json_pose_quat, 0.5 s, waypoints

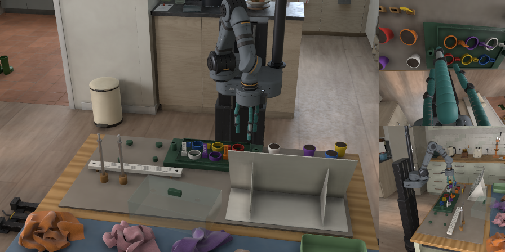R 450 74 148, 0 0 -100, 72 -69 0, 67. Base. Camera 2207 186 1141, -86 -17 -48, -19 98 -2
{"arm": {"position": [0.450, 0.074, 0.148], "rotation": [0.002, 0.920, 0.393, 0.000], "gripper": 0.067}, "base": [0.000, 0.000, 0.000]}

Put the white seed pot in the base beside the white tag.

{"arm": {"position": [0.404, 0.171, 0.132], "rotation": [-0.001, 0.956, 0.292, -0.002]}}
